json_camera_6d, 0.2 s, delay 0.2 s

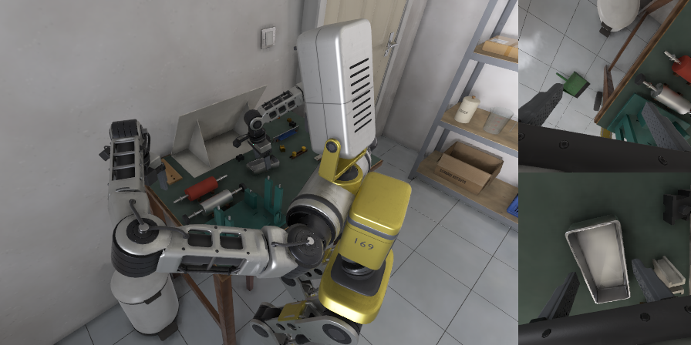R 15 -49 1224, 16 68 72, -52 -56 65, 74. L -302 71 806, -2 76 65, 50 -55 66, 110. Base. Camera 805, 2 -76 -65
{"right": {"position": [0.015, -0.049, 1.224], "rotation": [-0.842, 0.474, -0.258, -0.516, -0.563, 0.646], "gripper": 0.074}, "left": {"position": [-0.302, 0.071, 0.806], "rotation": [-0.864, -0.340, 0.372, 0.504, -0.553, 0.664], "gripper": 0.110}, "base": [0.000, 0.000, 0.000]}

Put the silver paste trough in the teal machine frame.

{"right": {"position": [0.014, -0.037, 1.234], "rotation": [-0.842, 0.473, -0.259, -0.515, -0.564, 0.645], "gripper": 0.074}, "left": {"position": [-0.302, 0.071, 0.806], "rotation": [-0.864, -0.340, 0.372, 0.504, -0.553, 0.664], "gripper": 0.110}, "base": [0.000, 0.000, 0.000]}
